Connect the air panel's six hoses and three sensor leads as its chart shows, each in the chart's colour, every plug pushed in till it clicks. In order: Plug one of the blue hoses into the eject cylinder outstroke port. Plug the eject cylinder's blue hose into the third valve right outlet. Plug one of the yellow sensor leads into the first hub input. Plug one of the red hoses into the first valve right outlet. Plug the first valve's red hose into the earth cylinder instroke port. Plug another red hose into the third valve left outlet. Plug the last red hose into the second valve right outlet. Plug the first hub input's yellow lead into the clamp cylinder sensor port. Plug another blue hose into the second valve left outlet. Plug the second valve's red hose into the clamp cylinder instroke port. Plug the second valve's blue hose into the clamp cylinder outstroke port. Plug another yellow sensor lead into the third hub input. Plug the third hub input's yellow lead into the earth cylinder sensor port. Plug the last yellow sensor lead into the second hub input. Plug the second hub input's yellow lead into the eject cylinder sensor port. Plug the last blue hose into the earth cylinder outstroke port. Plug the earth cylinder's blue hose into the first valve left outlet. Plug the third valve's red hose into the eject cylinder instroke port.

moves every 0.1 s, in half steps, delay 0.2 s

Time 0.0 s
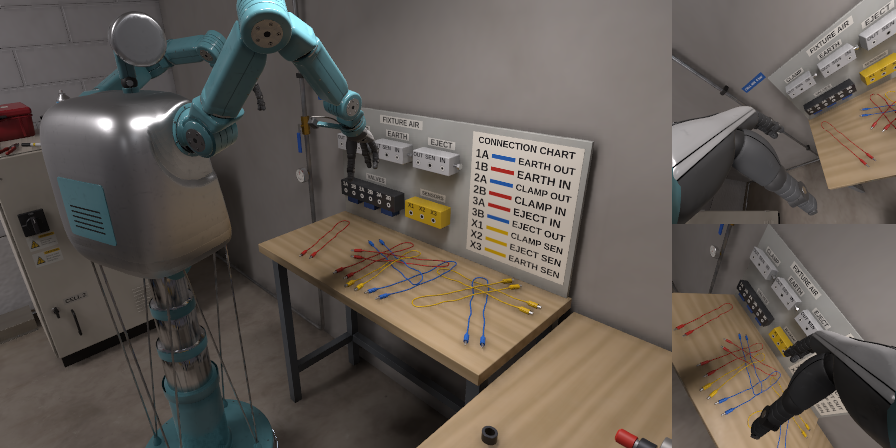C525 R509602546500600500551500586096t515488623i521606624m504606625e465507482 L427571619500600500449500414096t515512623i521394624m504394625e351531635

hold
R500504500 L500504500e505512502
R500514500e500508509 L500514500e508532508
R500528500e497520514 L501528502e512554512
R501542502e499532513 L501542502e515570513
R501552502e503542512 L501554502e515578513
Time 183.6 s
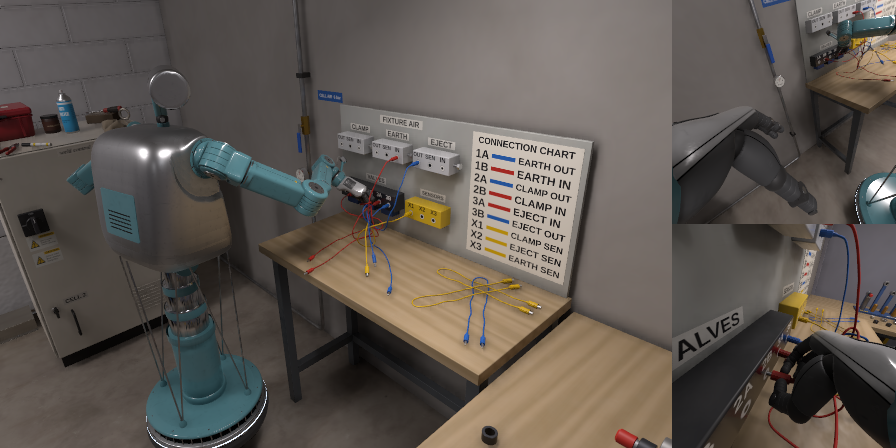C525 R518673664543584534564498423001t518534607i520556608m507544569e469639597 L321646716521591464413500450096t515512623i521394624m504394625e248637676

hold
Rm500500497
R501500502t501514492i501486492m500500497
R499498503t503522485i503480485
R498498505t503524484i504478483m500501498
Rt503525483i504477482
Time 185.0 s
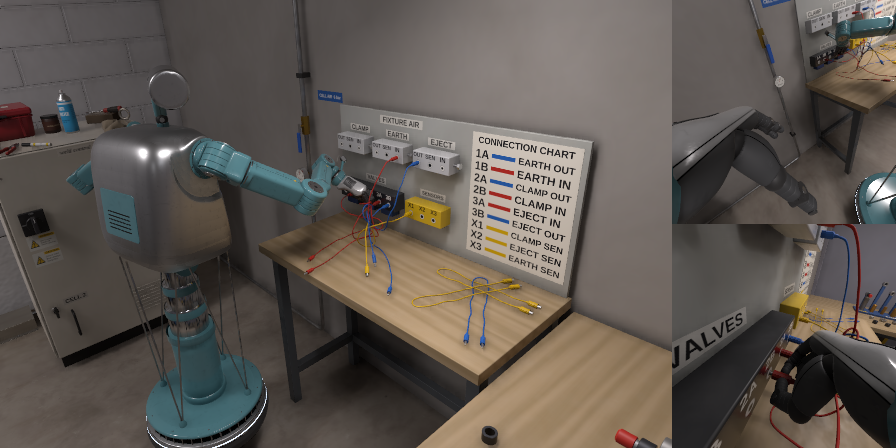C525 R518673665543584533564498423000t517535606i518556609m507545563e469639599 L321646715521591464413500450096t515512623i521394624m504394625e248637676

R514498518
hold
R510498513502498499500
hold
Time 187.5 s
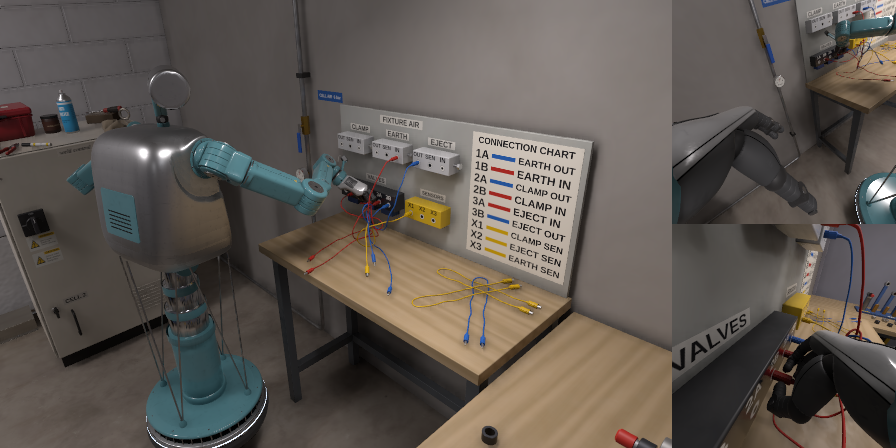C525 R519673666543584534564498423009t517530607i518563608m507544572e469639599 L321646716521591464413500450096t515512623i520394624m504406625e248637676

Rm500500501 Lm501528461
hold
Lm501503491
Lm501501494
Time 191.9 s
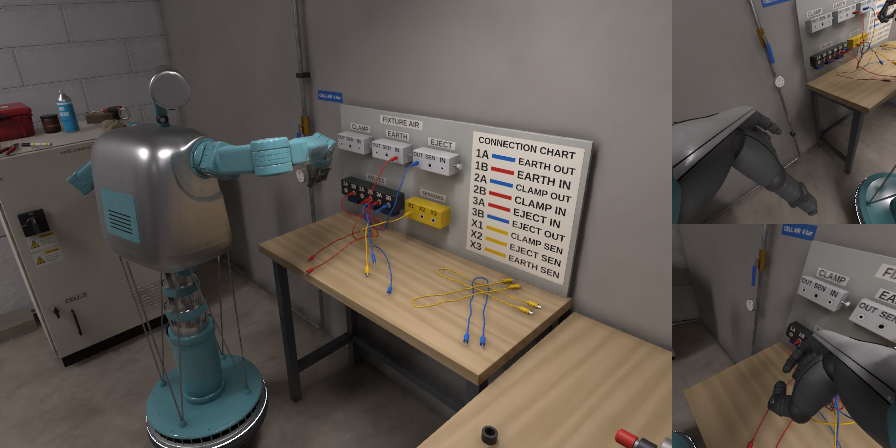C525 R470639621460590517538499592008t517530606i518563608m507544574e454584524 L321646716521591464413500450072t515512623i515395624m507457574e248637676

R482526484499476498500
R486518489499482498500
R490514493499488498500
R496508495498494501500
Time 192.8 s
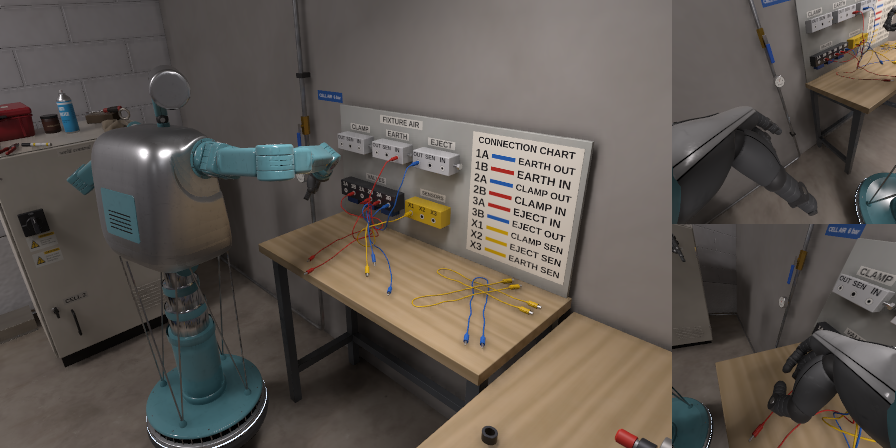C525 R466646616458590507518500598008t517530606i518563608m507544574e456587525 L321646716521591464413500450072t515512623i515395624m507457574e248637676

B499486495
B498477492
B497468490
B495460487
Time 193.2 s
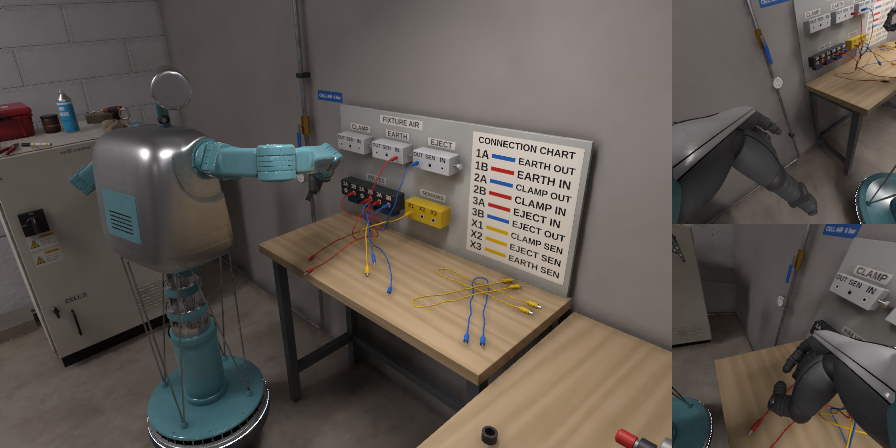C525 R470646611458591508519500598008t517530606i518563608m507544574e459587520 L327646713521591463413500451072t515512623i515395624m507457574e253637674

B494453485
B494447483
B494441481
B493437479
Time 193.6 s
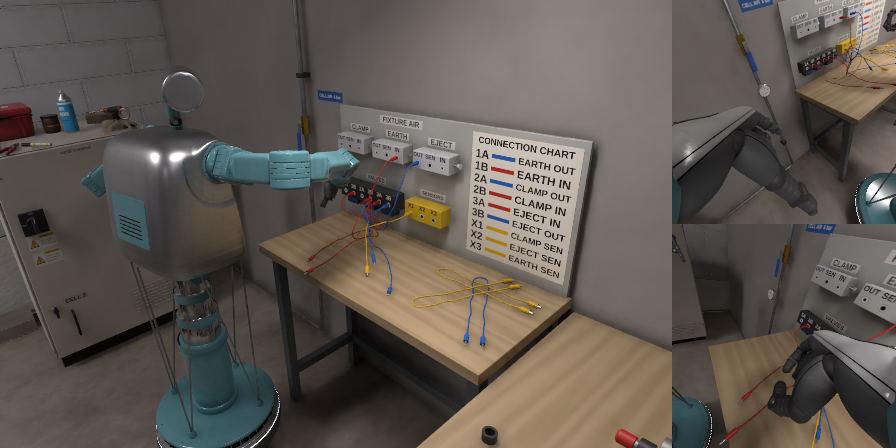C525 R485646592459590510524500597008t517530606i518563608m507544574e470587501 L346646700519591462411500455072t515512623i515395624m507457574e271637664

B492434478
B492432478
B492431477
B492432477
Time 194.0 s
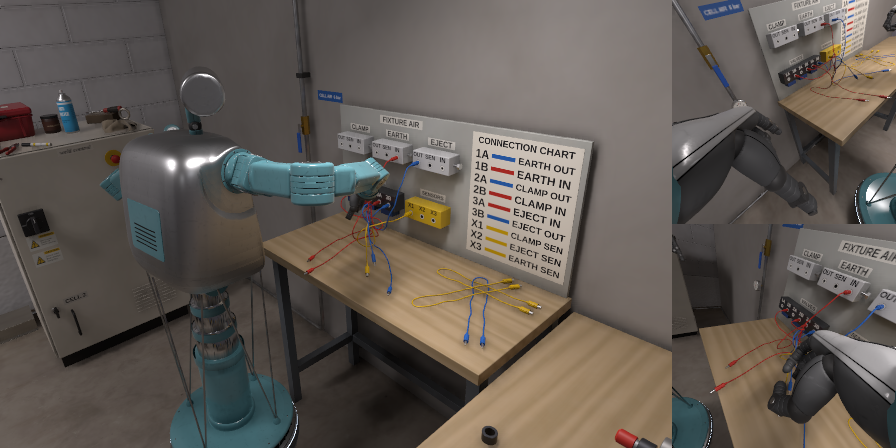C525 R505646564459590513530500595008t517530606i518563608m507544574e484587474 L374646680517591461408500461072t515512623i515395624m507457574e296637650

B492433478
B492435479
B493439480
B494444481
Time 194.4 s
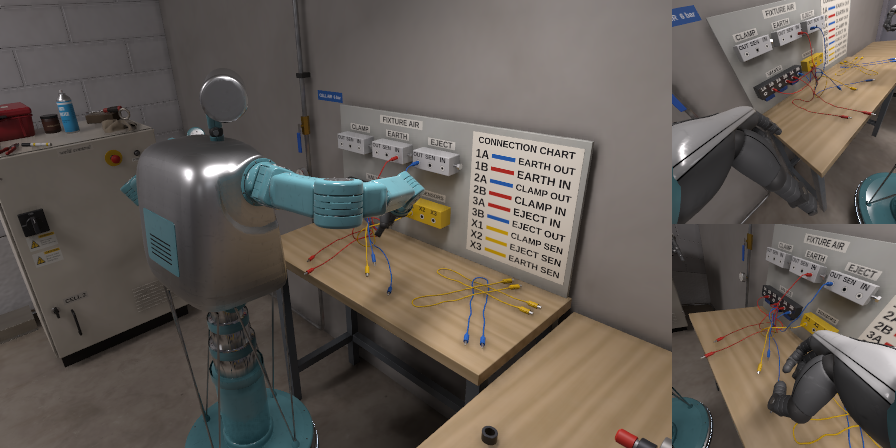C525 R524646533460590515536500593008t517530606i518563608m507544574e497587445 L401646658514591460406500467072t515512623i515395624m507457574e321637633

B494450483
B495456486
B496464489
B497472491
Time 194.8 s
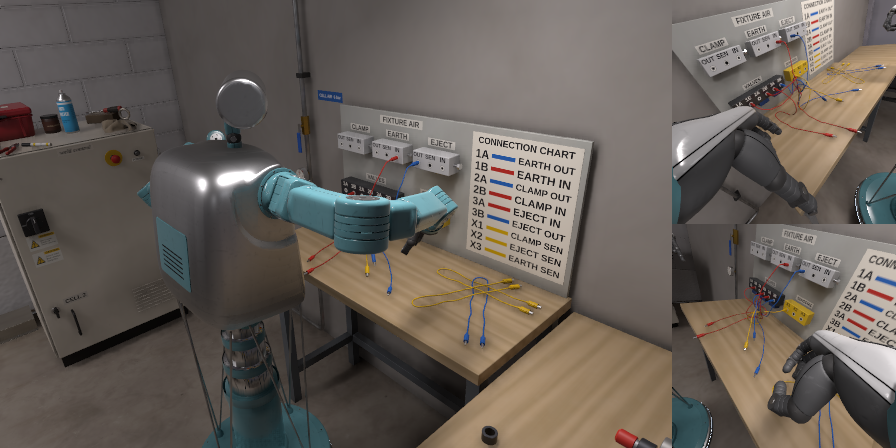C525 R537646509461590518541500591008t517530606i518563608m507544574e505587423 L421646640512591460404500472072t515512623i515395624m507457574e340637619

B498481493
B499489496
hold
hold
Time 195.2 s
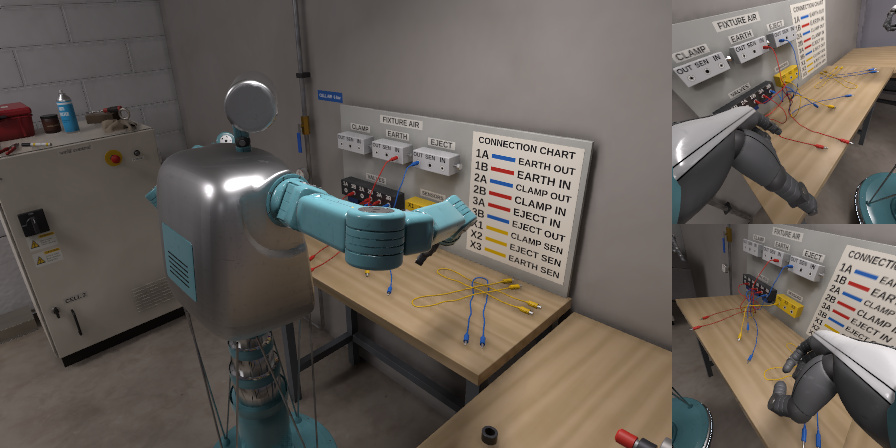C525 R542646499461590518543500590008t517530606i518563608m507544574e509587413 L428646632511591459403500474072t515512623i515395624m507457574e347637613

hold
hold
hold
hold
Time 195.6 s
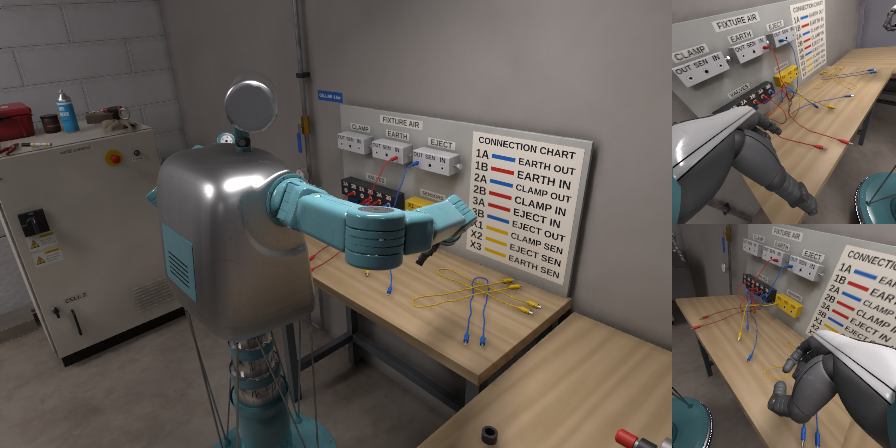C525 R542646499461590518543500590008t517530606i518563608m507544574e509587413 L428646633511591459403500474072t515512623i515395624m507457574e347637613

hold
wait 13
L503504501
L507512501
L512526503501498497500e507520490
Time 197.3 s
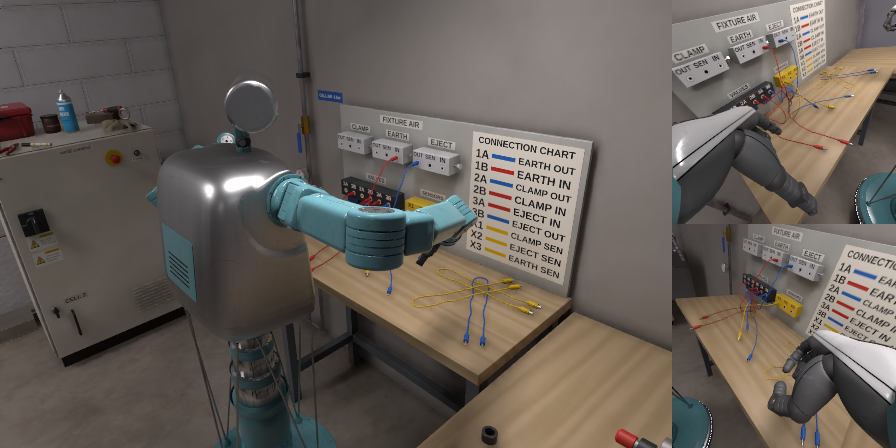C525 R542646499461590518543500590008t517530606i518563608m507544574e509587413 L428646633511591459403500474072t515512623i515395624m507457574e347637613

L521542504502498495500e515534485
L532558503501498493500e521542482
L543570499503500492500e526546480
L555580491506502493500e533552477
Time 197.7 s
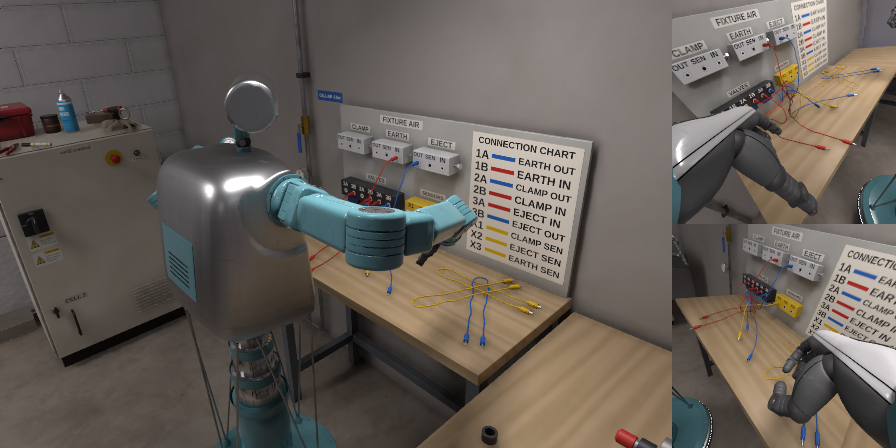C525 R542646499461590518543500590008t517530606i518563608m507544574e509587413 L432653633514591460404503473072t515512623i515395624m507457574e350643611

L567586479509504492500e543558473
L581588467510508489500e550560469
L594586455514512487500e557562466
L605578441518516486500e564558466
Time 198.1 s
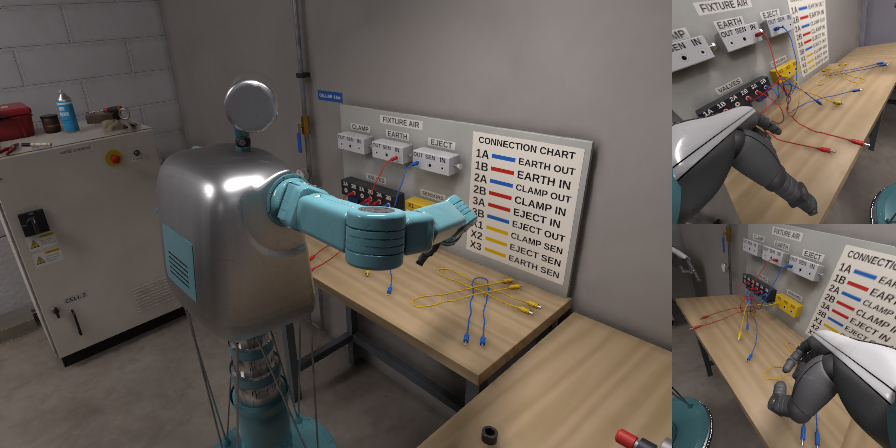C525 R542646499461590518543500590008t517530606i518563608m507544574e509587413 L445670631518591463403509476072t515512623i515395624m507457574e358655606

L613566424520518485500e570554465
L619550413521522482500e574548465
L620532404523524479500
L613516400525526478500
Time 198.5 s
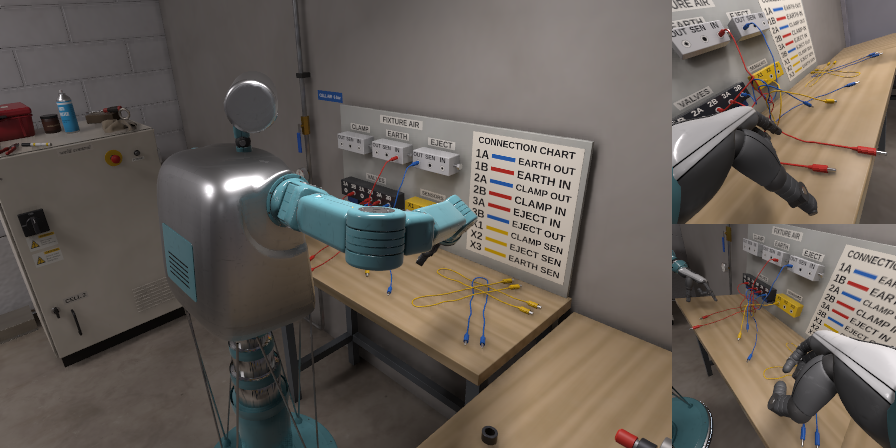C525 R542646499461590518543500590008t517530606i518563608m507544574e509587413 L467686617523593472403521490072t515512623i515395624m507457574e373666599

L605502400527524477500
L594490404525522476500
L580482413521520478500
L562482427518518481500
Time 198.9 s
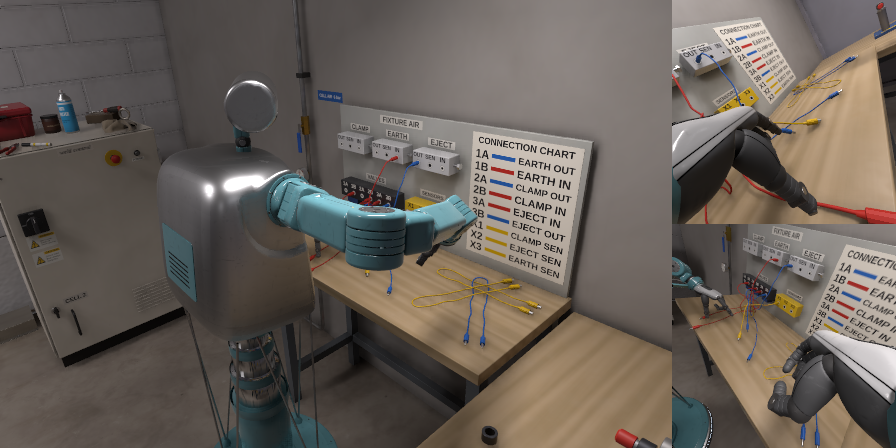C525 R542646499461590518543500590008t517530606i518563608m507544574e509587413 L491688597533593483407535512072t515512623i515395624m507457574e388672593

L545484443515514485500
L529486461510510489500
L514492481
hold
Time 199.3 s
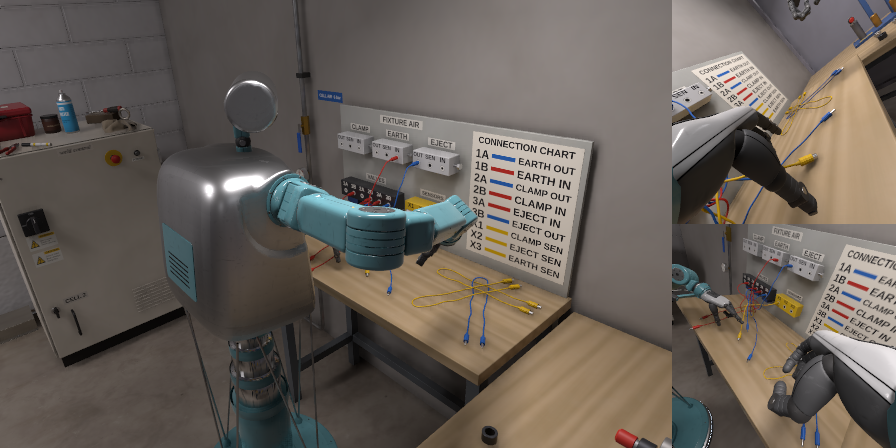C525 R542646499461590518543500590008t517530606i518563608m507544574e509587413 L503685583543590490415544528072t515512623i515395624m507457574e395673589

L500500500
hold
hold
L506508504t500496501i500510502
L512518508t500490501i500515501
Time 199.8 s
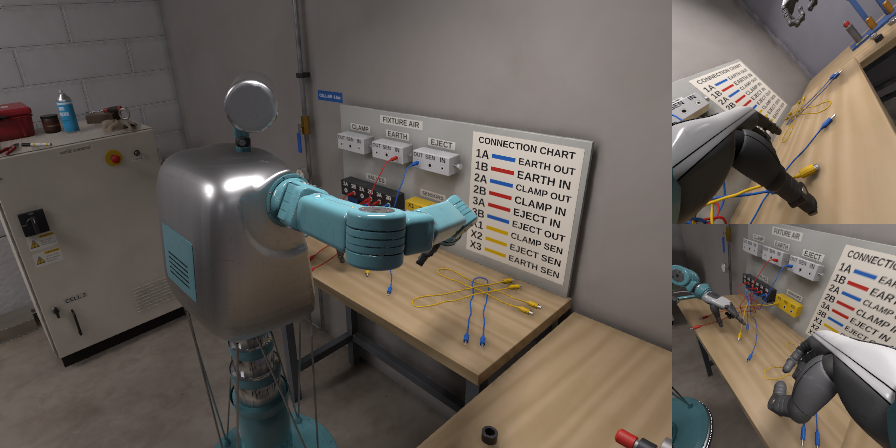C525 R542646499461590518543500590008t517530606i518563608m507544574e509587413 L504684582544589491415545529072t515512623i515395624m507457574e396674589

L519530514t500489501i500516497
L523536518t500488500i500512491
L522532516t500489495i501512483
L516524512t500488488i501510486
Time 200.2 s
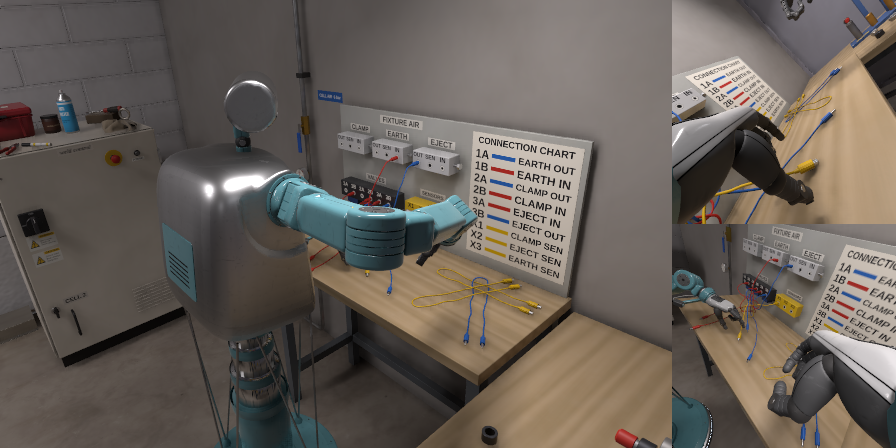C525 R542646499461590518543500590008t517530606i518563608m507544574e509587413 L508690584544589491415545529050t515500624i515414621m507457574e398673590

L509512505t500488484i501510492
L503504501t500491487i501510498
Lt501489493i501505500
Lt501490497i500505500
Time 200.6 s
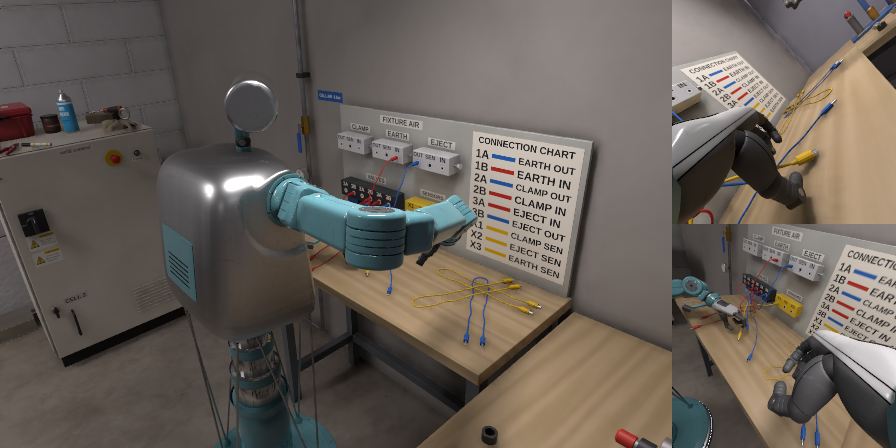C525 R542646499461590518543500590008t517530606i518563608m507544574e509587413 L510693586544589491415545529027t516485609i517428608m507457574e400673591

Lt501495499i500503500
hold
hold
Lt500498500
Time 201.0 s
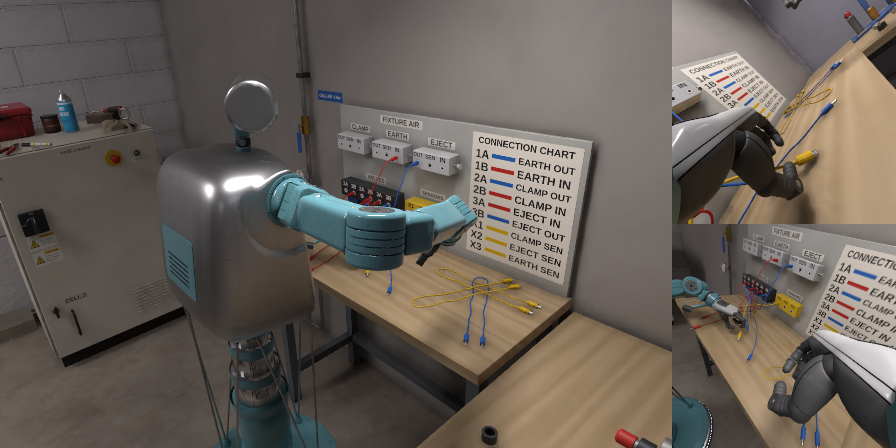C525 R542646499461590518543500590008t517530606i518563608m507544574e509587413 L510693586544589491415545529017t517477607i517433608m507457574e400673591

Lt500497500
Lt500497500
L499502498t500498499i500504499
L501508493t500499500i500501500
L503516488t500498499i500503499
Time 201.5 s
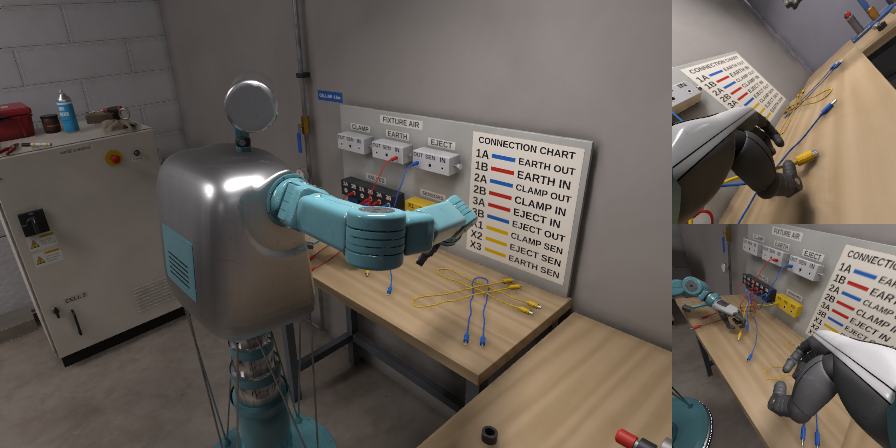C525 R542646499461590518543500590008t517530606i518563608m507544574e509587413 L510693586544589491415545529013t517474606i517434608m507457574e400673591

L505522482t501500500i500498500
L506526484
L509524490502498499500e503500503
L510522498e505498515
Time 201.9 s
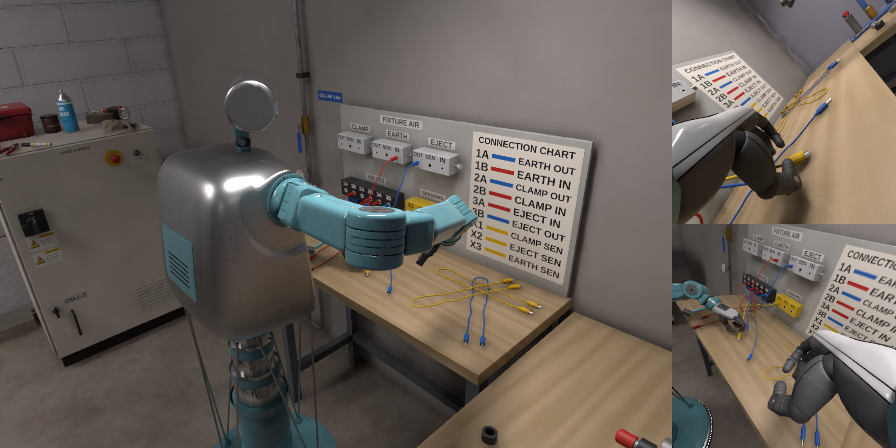C525 R542646499461590518543500590008t517530606i518563608m507544574e509587413 L511697583544589491415545529012t518473606i518434607m507457574e400674589

L511520506e507496521
L510518509e510496518
L510512507
L504514505t499500500
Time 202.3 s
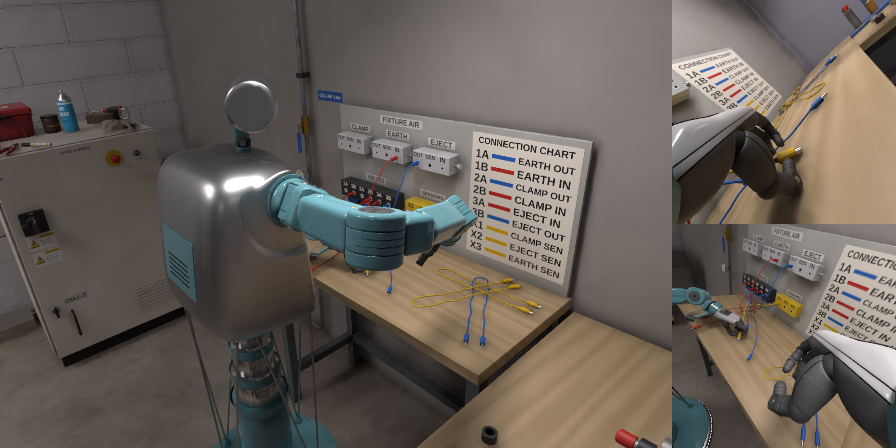C525 R542646499461590518543500590008t517530606i518563608m507544574e509587413 L513701583544589492415545529013t518473606i518433607m507457574e401673592

L503514503
Lt498500501
hold
L503512501499502498500t497500501
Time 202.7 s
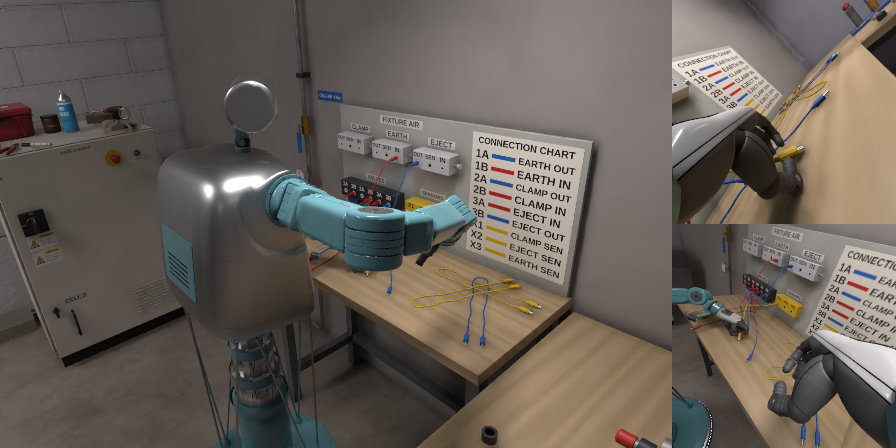C525 R542646499461590518543500590008t517530606i518563608m507544574e509587413 L514701584543590492415544529012t519472606i518433607m507457574e402673592

hold
hold
Lt498498500i500502500
Lt499495500i500505500
Lt500496500
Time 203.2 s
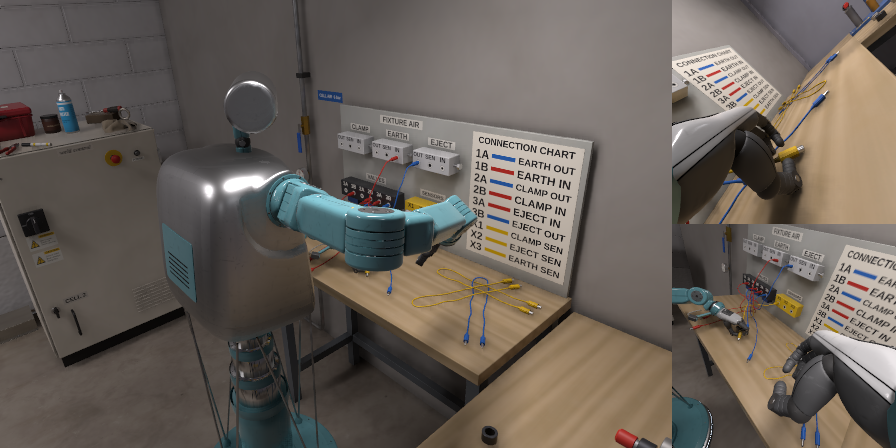C525 R542646499461590518543500590008t517530606i518563608m507544574e509587413 L514701584543590492415544529012t518472606i518433607m507457574e402673593

Lt500497500i500505500
Li500505500
Lt500499500
Lt501498500i501505500
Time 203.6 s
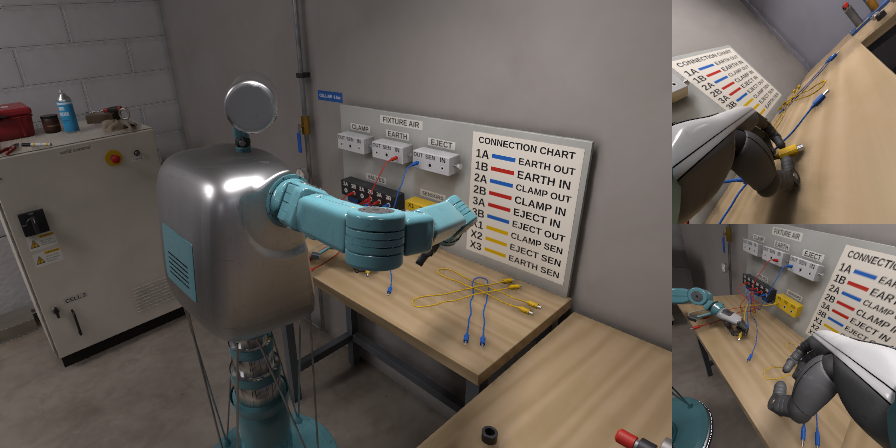C525 R542646499461590518543500590008t517530606i518563608m507544574e509587413 L514701584543590492415544529005t517468606i518439608m507457574e402673593

Lt501500499i500501499
Lt501497498i501503498m500500498
Lt501494497i501506496m500500497
L499506498t501493497m500500497
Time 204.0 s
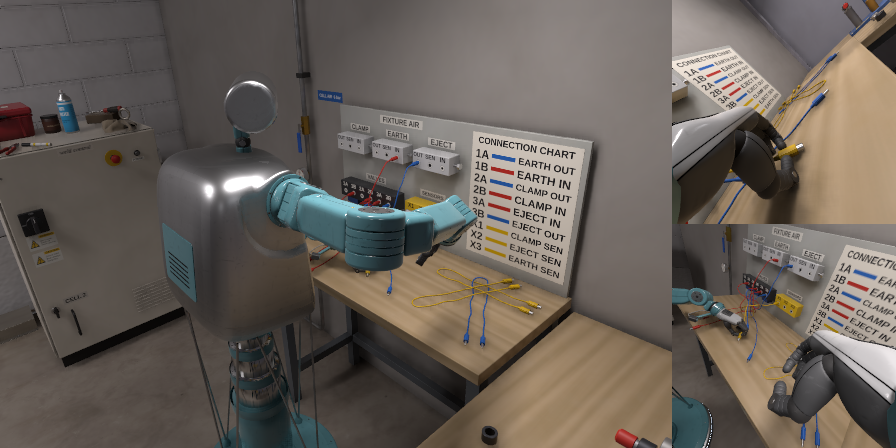C525 R542646499461590518543500590008t517530606i518563608m507544574e509587413 L514701584544590492415544529003t517467606i518441608m507457574e402673593

Lt501493497i501508496m500500497
Lt501493497m500500497
Lm500500497
Li502509496m500500497
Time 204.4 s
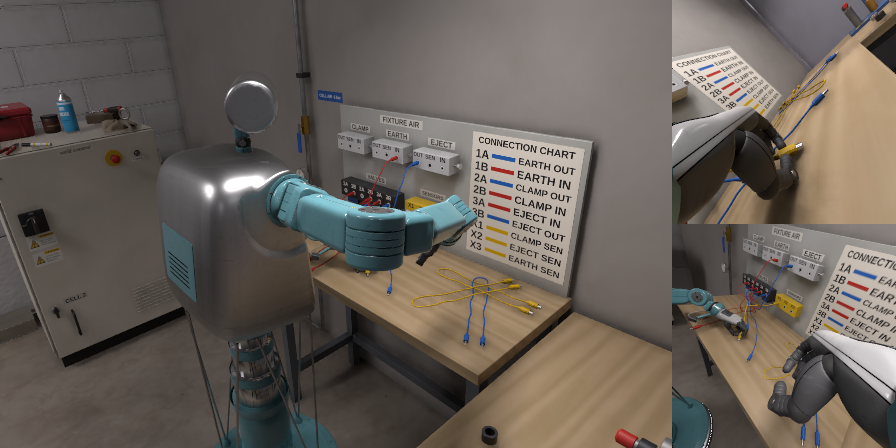C525 R542646499461590518543500590008t517530606i518563608m507544574e509587413 L514702584544589492415544529002t517466605i518442607m507457570e402673593

Lm500500497
Lt501492496i502510495m500500497
L497500497m500500497
L494496496
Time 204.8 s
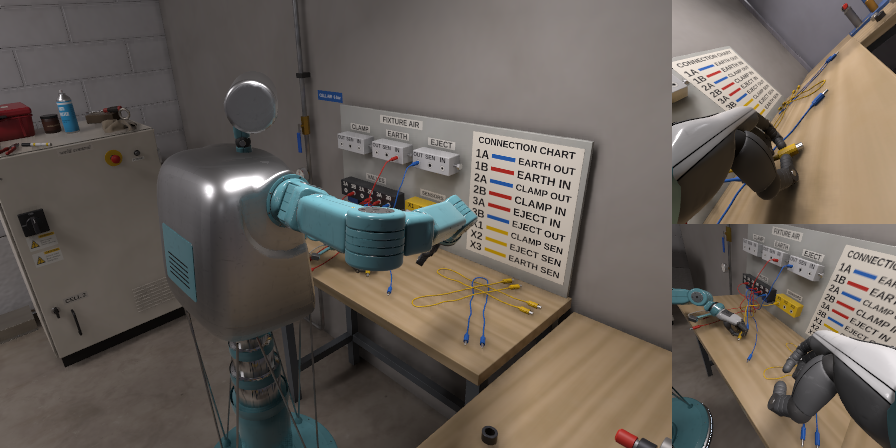C525 R542646499461590518543500590008t517530606i518563608m507544574e509587413 L514702584544589492415544529001t518466606i519442608m507457567e402673593

L491488495m500499498
L488478492
L484468489
L480462485
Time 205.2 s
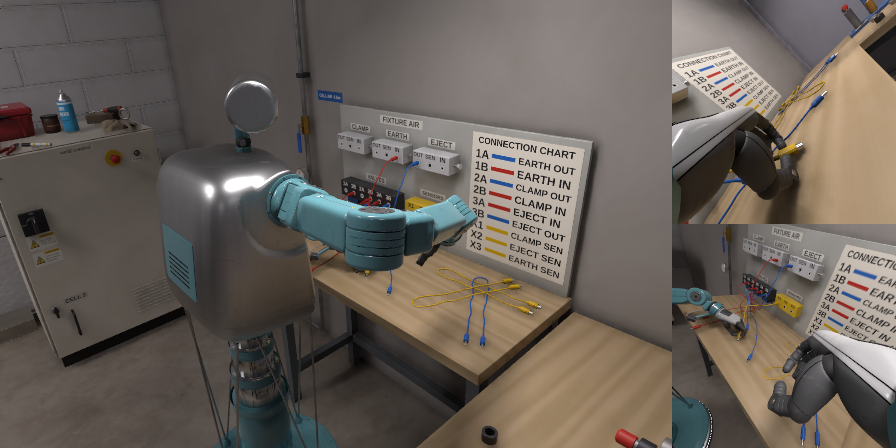C525 R542646499461590518543500590008t517530606i518563608m507544574e509587413 L513700583544589492415545529002t518466606i519442608m507456564e400673592

L474460481
L467464475
L460470467
L453478462
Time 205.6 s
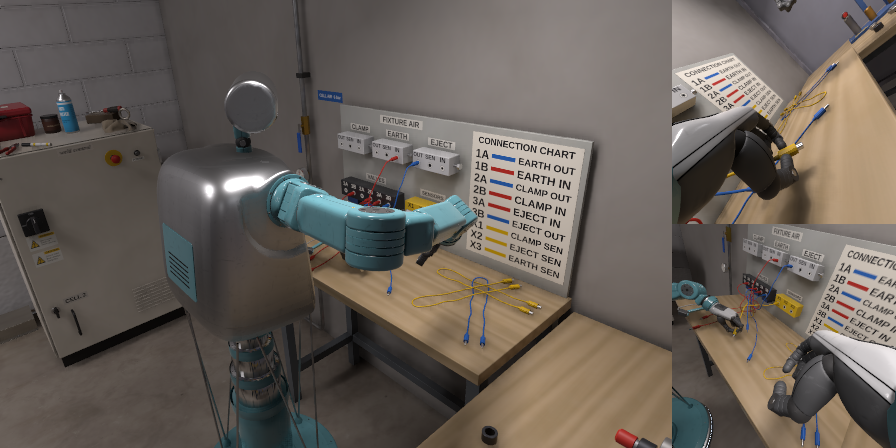C525 R542646499461590518543500590008t517530606i518563608m507544574e509587413 L508692580544589492415545529002t518466606i519442608m507456563e396674590

L448486457498500501500
L448490462498496501500
L453492473496492502500e454498455
L463488490493486503500e464496452
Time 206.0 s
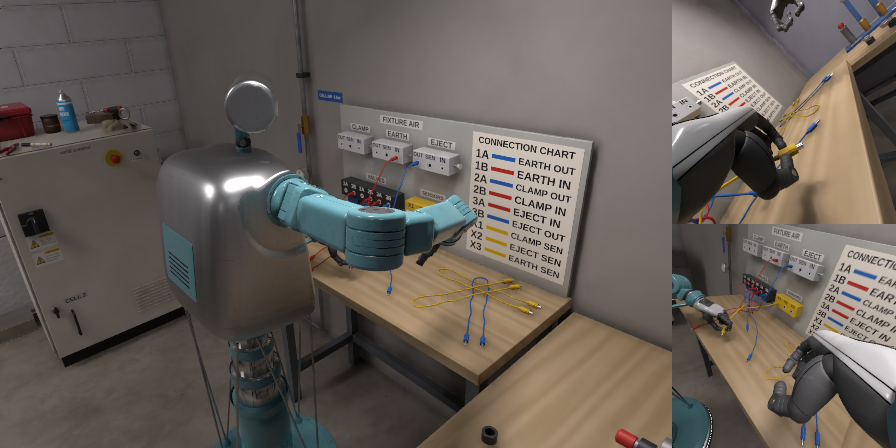C525 R542646499461590518543500590008t517530606i518563608m507544574e509587413 L498688572544589491415545528002t518466606i519442608m507456563e386674584

L475482507491480504500
L484476522489476505500
L492474536485470506500e504502483
L499470546484468507500e512504501
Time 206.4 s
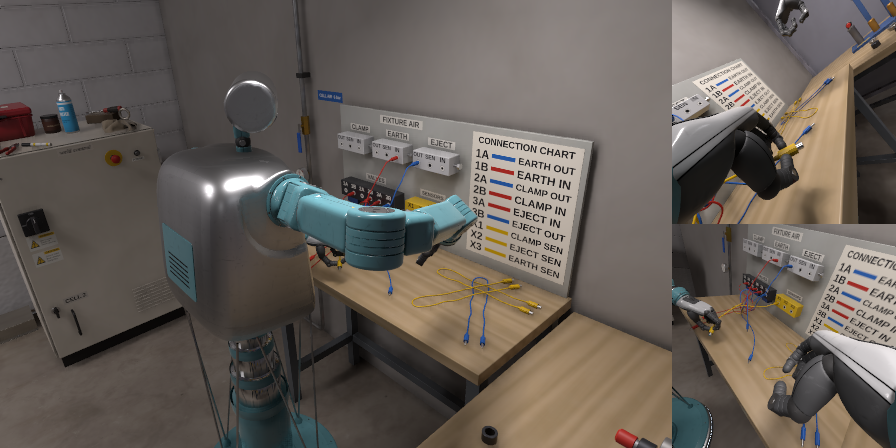C525 R542646499461590518543500590008t517530606i518563608m507544574e509587413 L491685571543590492412544516002t518466606i519442608m507456563e381673575

L500468550485466506500e514502516
L501468552485466505500e514502522
L500470550484466503500e515502515
L500468550483466501500e517504514
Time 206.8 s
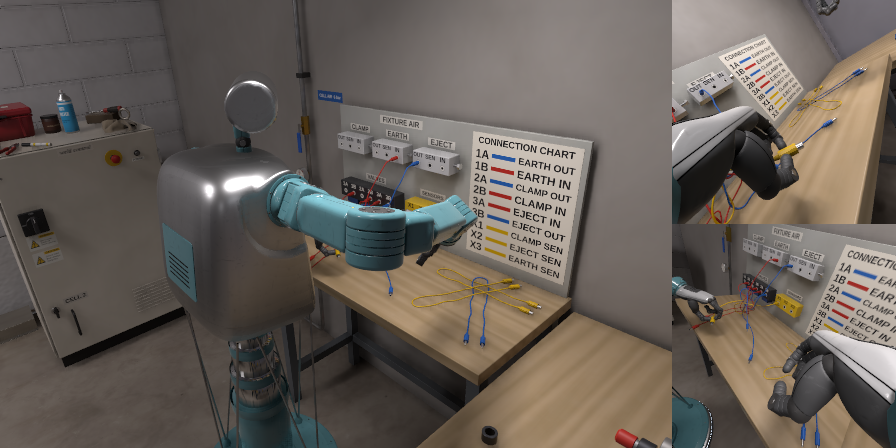C525 R542646499461590518543500590008t517530606i518563608m507544574e509587413 L490679580541591491409540490002t518466606i519442608m507456563e383674577

L498468551483466501500e520504511
L498468551483466501500e521502519
L500470550484464498500e519498529
L498470551484464498500e521498528
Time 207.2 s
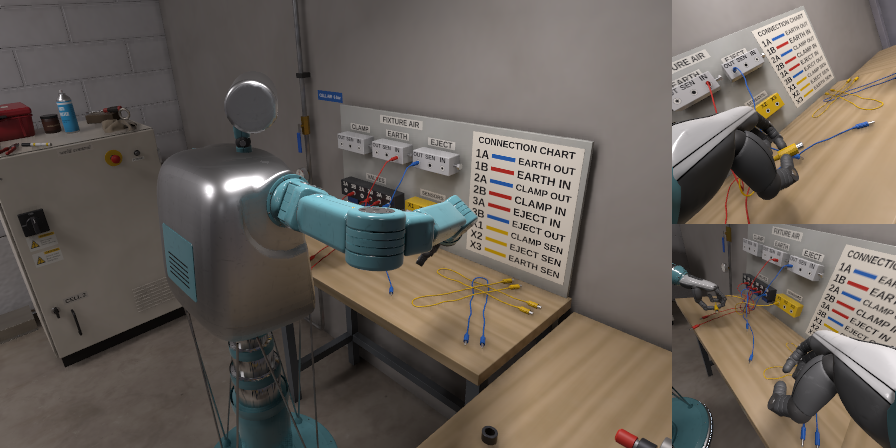C525 R542646499461590518543500590008t517530606i518563608m507544574e509587413 L490672591542590490414536463002t518466606i519442608m507456563e387674580

L498470551483466496500e525502513
L498470551485466496500e526500515
L499470548485466496500e525500517
L498468551486466493500e523496527
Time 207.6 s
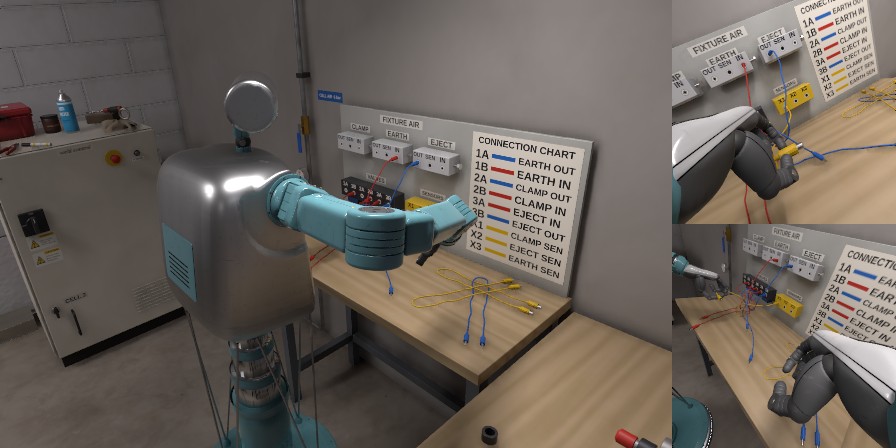C525 R542646499461590518543500590008t517530606i518563608m507544574e509587413 L490665602547588490428531439002t518466606i519442608m507456563e392674585

L498470551485466491500e524498525
L497470549485466491500e524496529
L497470549487466490500e528496518
L497468549489466490500e529496516
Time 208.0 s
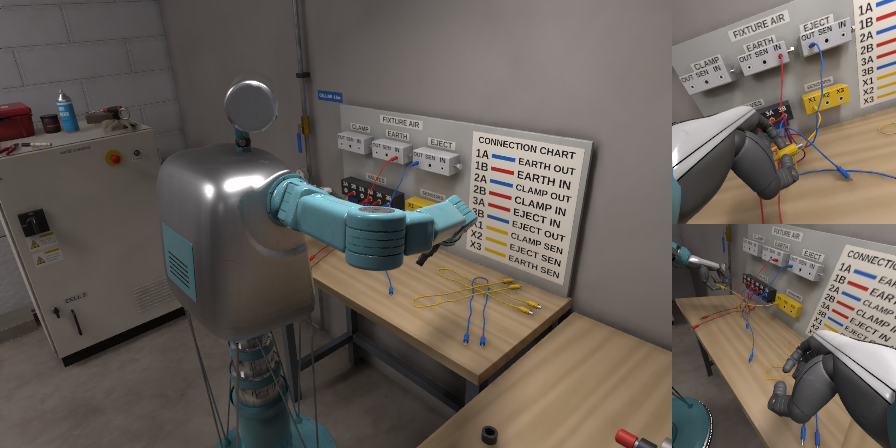C525 R542646499461590518543500590008t517530606i518563608m507544574e509587413 L490659612553584493447527420002t518466606i519442608m507456563e397674590

L497470549488466488500e527494521
L499470548488466488500e525490526
L497472549490466487500e523488532
L497470547492466486500e527492521
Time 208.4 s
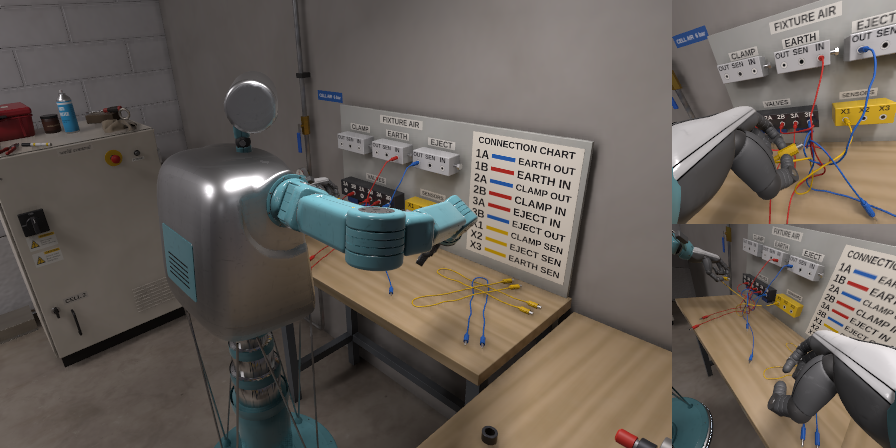C525 R542646499461590518543500590008t517530606i518563608m507544574e509587413 L490652623561579499470522407002t518466606i519442608m507456563e402672595

L497470547494464485500e529490522
L499470548494464485500e528488525
L499470548494466485500e531488517
L499470546495466485500e532488514
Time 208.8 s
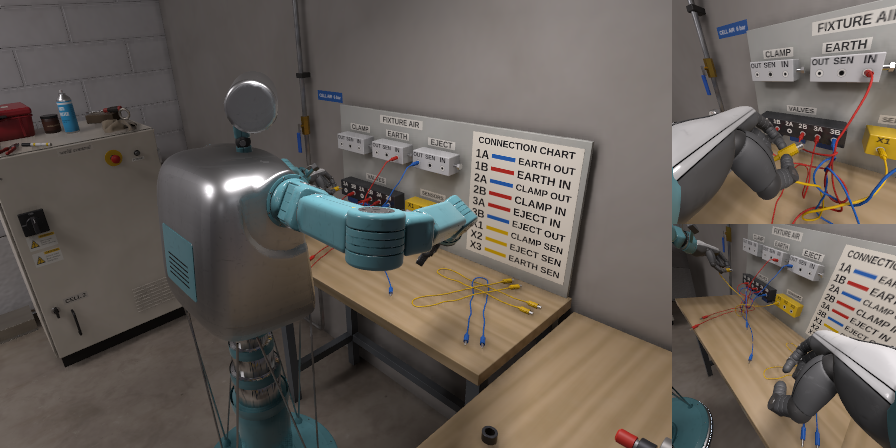C525 R542646499461590518543500590008t517530606i518563608m507544574e509587413 L489646633568573511497518402002t518466606i519442608m507456563e408670600

L499470546497466484500e527486523
L500470546497466484500e529486522
L500472546499466483500e532486514
L500472546499466483500e527482523
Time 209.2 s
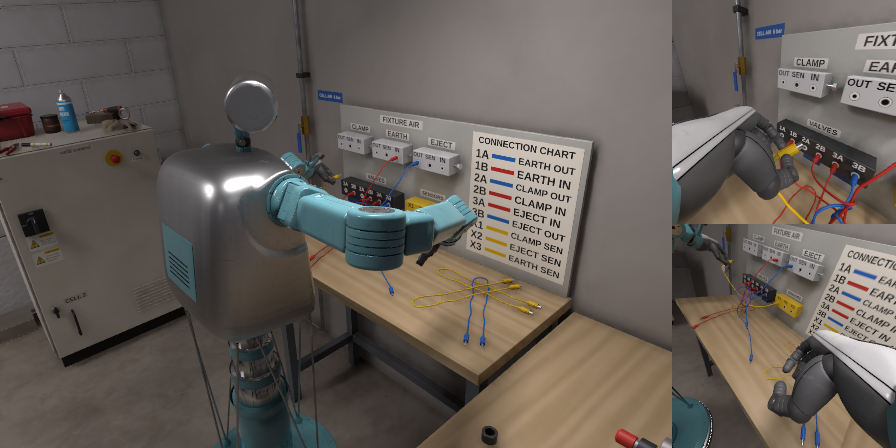C525 R542646499461590518543500590008t517530606i518563608m507544574e509587413 L489639644571565526523513403002t518466606i519442608m507456563e414667604

L499470546502466484500e527478527
L499470548504466483500e534480518
L500472546504466483500e538482507
L502470545504466483500e539480505
